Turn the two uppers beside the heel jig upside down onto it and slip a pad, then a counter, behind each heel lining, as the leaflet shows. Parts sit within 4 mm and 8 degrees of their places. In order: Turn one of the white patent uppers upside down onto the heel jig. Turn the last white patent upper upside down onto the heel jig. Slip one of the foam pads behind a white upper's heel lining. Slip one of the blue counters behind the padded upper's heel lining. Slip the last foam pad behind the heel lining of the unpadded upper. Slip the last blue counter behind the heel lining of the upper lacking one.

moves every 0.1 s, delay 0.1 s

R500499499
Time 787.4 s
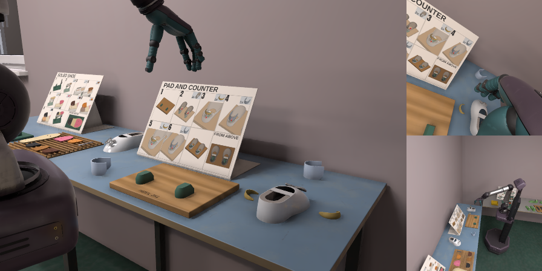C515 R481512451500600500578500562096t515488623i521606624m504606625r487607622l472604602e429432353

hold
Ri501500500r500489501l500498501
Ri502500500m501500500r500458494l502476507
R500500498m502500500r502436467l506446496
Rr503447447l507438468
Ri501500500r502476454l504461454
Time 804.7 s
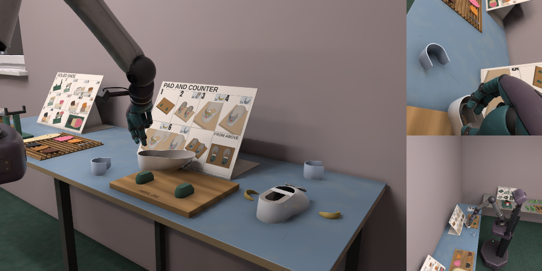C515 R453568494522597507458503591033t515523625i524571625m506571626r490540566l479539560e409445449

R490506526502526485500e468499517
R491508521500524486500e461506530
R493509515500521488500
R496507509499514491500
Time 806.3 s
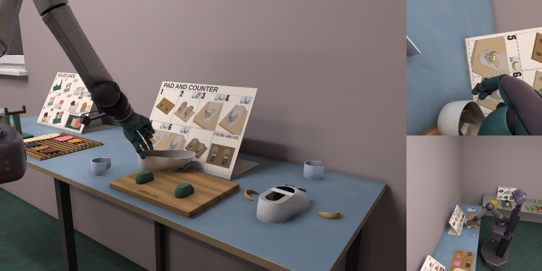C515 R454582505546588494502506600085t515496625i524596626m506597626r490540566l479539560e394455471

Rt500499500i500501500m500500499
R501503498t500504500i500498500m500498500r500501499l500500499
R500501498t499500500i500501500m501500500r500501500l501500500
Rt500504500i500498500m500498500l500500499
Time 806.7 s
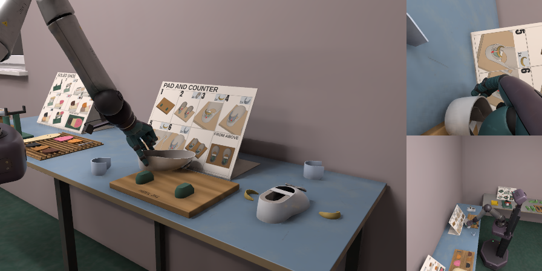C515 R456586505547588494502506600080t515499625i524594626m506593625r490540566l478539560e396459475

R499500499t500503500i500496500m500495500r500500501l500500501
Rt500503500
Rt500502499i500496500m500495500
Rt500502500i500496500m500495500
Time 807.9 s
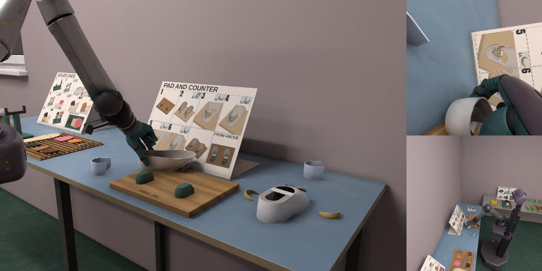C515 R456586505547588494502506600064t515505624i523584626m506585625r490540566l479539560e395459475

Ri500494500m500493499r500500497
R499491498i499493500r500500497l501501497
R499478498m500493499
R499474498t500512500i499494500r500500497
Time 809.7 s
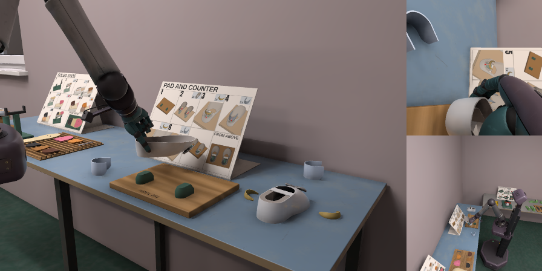C515 R456573496548587509471506595062t515506625i523583626m506584625r490543556l478542551e401447458

R499498440500457500500
R498502444500459501500
R499506451500463501500
R499511464500470501500
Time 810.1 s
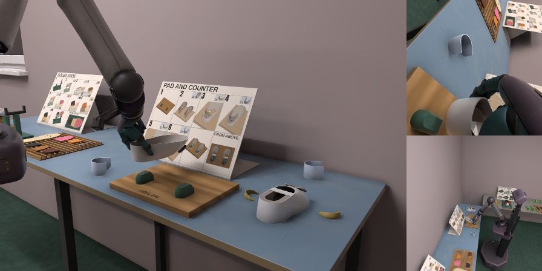C515 R455572479539587530431506572062t515506625i523583626m506584625r490543556l478542551e412447452

R500517478500479501500
R499518489500488500500
R499512495500494500500
R499505498
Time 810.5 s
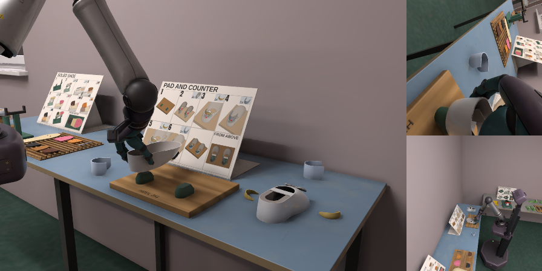C515 R455577473531587538417506555062t515506625i523583626m506584625r490543556l478542551e421453453

hold
R500500499
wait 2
R500501499
R500507500t501512499i500495499m499493499
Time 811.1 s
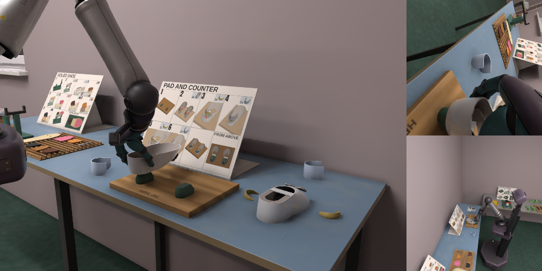C515 R455578472531587539416506554062t515506625i523583626m506584625r490543556l478542551e422454454

R501513500501500500500
R501517501
R500518500
R499516500
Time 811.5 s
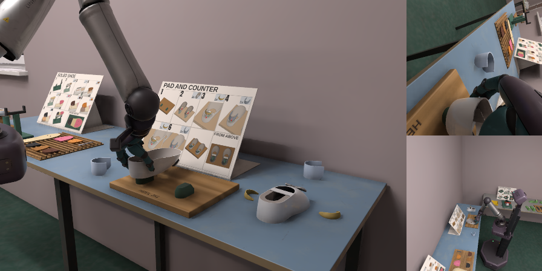C515 R455582473530587539416505554062t516506624i524583625m506584625r490543556l478542551e425456455

R499515499t500509500i500496500m500495499
R500510500t500503500i500499500m500498500
R500506500t500499500i500501500m500501500
Rt500497500i500504500m500504500
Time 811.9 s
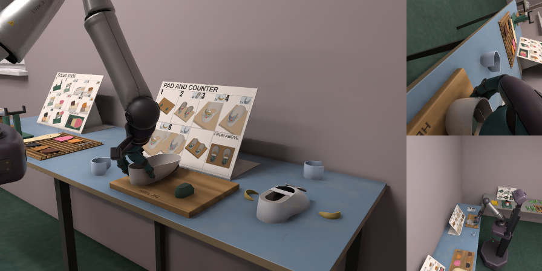C515 R455586473530587539416505554063t516505624i524583625m506584625r490543556l478542551e428460457

Rt500496500i500506500m500506500
Rt500485499i500517500m500517500r500498504l500499504
Rt500488500i500513501l500499503
Rr500498507l501498506
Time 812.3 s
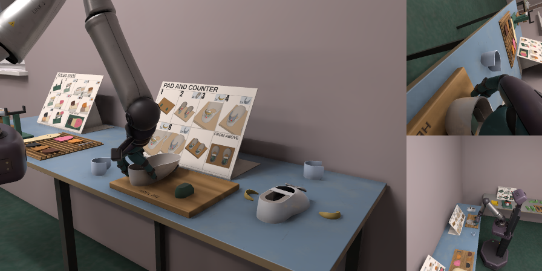C515 R455587473531587539416505554085t516496624i524596626m506595626r490542558l478541553e429461457

Ri500503500l500500503
Rl500500503
Rt499501501r500500502l500500502
Rr500500502
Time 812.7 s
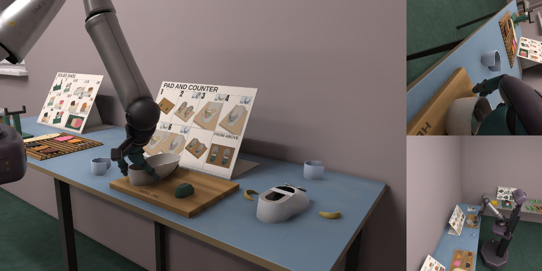C515 R455587473530587539416505554096t516491624i524602626m506602625r490541563l478540557e429461457

Rr500500502
Rl501500501
Rr500499501
hold
Rl500499501
R497492496
R492478490
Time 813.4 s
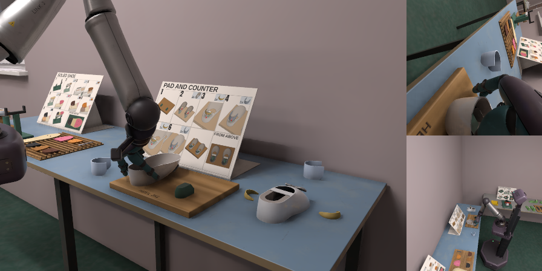C515 R455587473530587539416505554095t515492624i524602626m506602625r490540566l479539559e429461457

R492466485501501500500
R499459483501502500500
R518461480502503501500t500503501i500499500m500499500
R541465474503505501500t500507502i500497501m500496500r500501498l501501498
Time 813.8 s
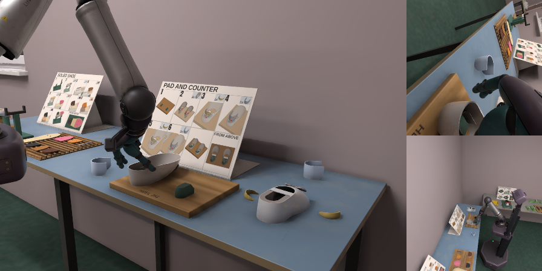C515 R453578470531586540416505554095t515492624i524602626m506602625r490540566l478539560e423454453

R560471468504506501500t500501501i499500500m500499500r500501500l501500500
R571478463505506501500t500504501i500498500m500497500r500500499l500500499
R577484460505506500500t500497499i500501499m500499500r500500501l500500501
R580490458505506500500t500502501i500501500m500497500r500500499l500500499
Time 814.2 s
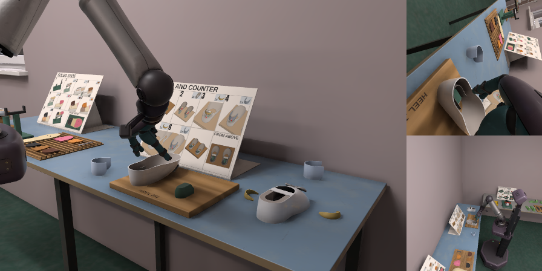C515 R469568461532585541420502559089t515496625i523599626m506600625r490541565l479539559e427453447

R581495458504506500500t500498499i500503499m501500500r500500501l500500501
R581499458504506500500
R580503459504506500500i500500499m500501500
R581505459505506499500t500501500i500502499m500499500
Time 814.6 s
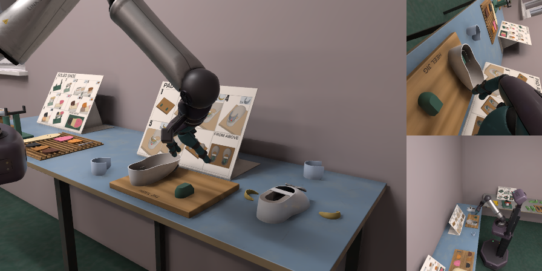C515 R495566448534584543423498564088t515496625i523599626m507598625r490540566l479539559e442463440

R580509459505506499500t500506501i500499500m500496500r500500498l500500498
R580514460505507499500t500501500i500501500m500499500r499500500l501500500
R571520465505507499500t500498499i500498500m500501500r500500501
R556525472505506498500t500496499r500500501
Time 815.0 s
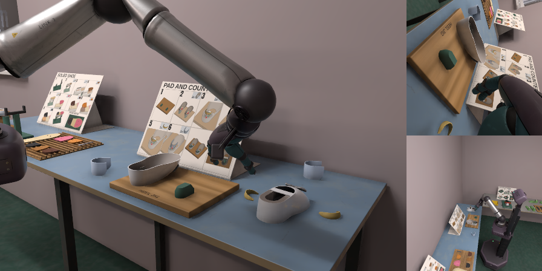C515 R521568435537581545428495569084t515499625i523599626m507596625r490540565l478539559e457480427

R537523481504505498500
R519515491
R508506497
hold
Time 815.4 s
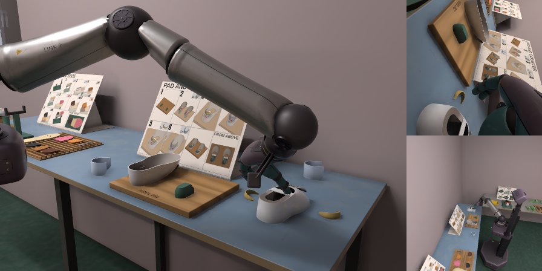C515 R536575427540579546431492572088t515495624i523598626m506598625r490540566l479539560e465496416

hold
hold
R502512503
R505524507
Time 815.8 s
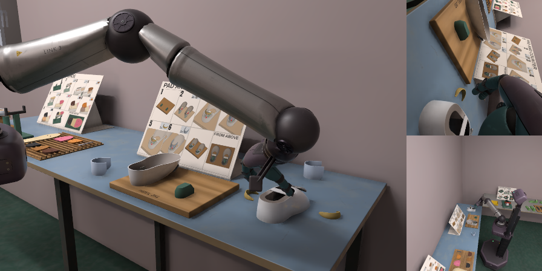C515 R537576427541579546432492573088t515495624i523598626m506598625r490540566l479539560e465496416

R508535510
R508537510t500505500i500496500m500495500
R506532509
R504524507t500505500i500496500
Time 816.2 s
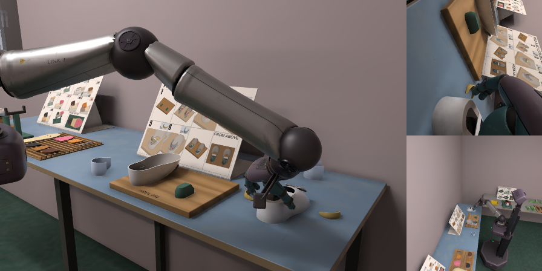C515 R539586430540579546432492573083t515497624i523596626m506596625r490540566l479539560e467504415

R502514504t500504500
Rt500501500i500501500
Ri500499500
Rt500505500i500496500m500495500
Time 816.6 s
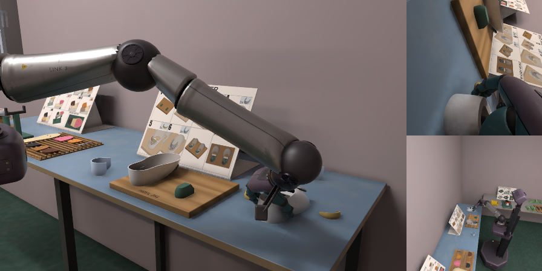C515 R540591431541579546432492573077t515501624i523594626m506593625r490540566l479539560e467510415

Rt500505500
Ri500496500m500495500
Rt500504500i500496500m500495500
Rt500504500i500496500m500495500
Rt500499500i500496500m500500499
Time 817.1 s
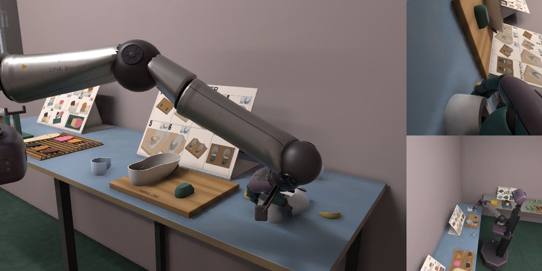C515 R540591431541579546432492573067t515506624i523588626m506588625r490540566l479539560e467510415

Rt500499500i500496500m500501500
Rt500501500i500501500m500499500
Rt501507500i500499500m500497500r500500499l500500499
Rt501512500i500498500m500494500r500500497l500500498
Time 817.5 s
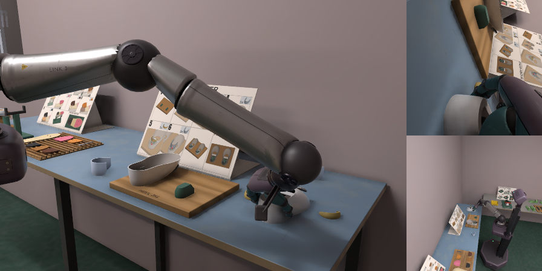C515 R540591431541579546432492573067t515505624i523586626m506587625r490540566l479539560e467510415

Rt501513500i500494500m500494499l500500497
Rr500500497
R499497500i500493500m500493499r500500497l501501497
R499486500r500500497
R499474501t500512500r500500497l501501498
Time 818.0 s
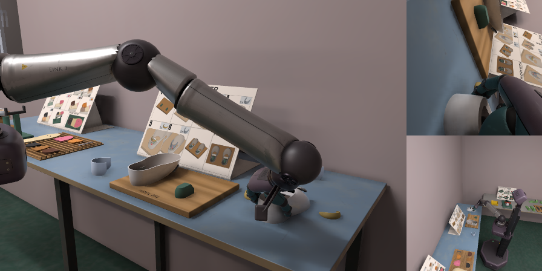C515 R541591431541579546432492573064t515508624i524586626m507587625r490540562l479539556e467510415

R499474501i499494500r500500497l500500498
hold
R499493500t500512499r500501497l500500498
hold
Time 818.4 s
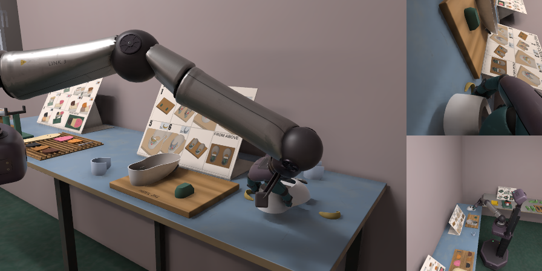C515 R540585431541579546432492573064t515507625i523585626m507586625r490540559l479540553e467505416

hold
Rr499501499l500501499
hold
R499497500500501500500
R499487501498505501500r500502499l500501499
R498474503497512502500
